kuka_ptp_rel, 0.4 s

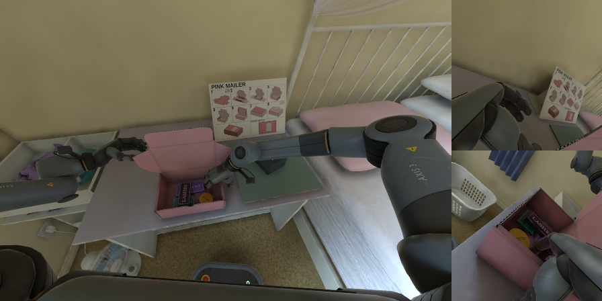R joints 81 42 -106 91 -53 29 111, 443 45 781, 7 -3 -100, -22 98 -4, 63, tips 17 7 124, 27 86 125, 6 87 125, -16 87 121. L joints 73 109 -123 113 44 43 110, 486 345 942, 13 -94 -31, -99 -15 7, 46, tips 17 -16 123, 26 -78 125, 6 -78 125, -15 -79 121. Torso joints 609. Base. Head 3 48. Camera 127 3 1362, 67 4 -74, 5 -100 0

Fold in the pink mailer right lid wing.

R: GRIP(68.3)
R: SET_index({index_x -0.1, index_y 1.5, index_z -0.2})
L: PTP_REL {A1 -0.53, A2 2.64, A3 0.01, A4 4.75, A5 0.35, A6 -1.89, A7 -2.48}
L: GRIP(47.0)
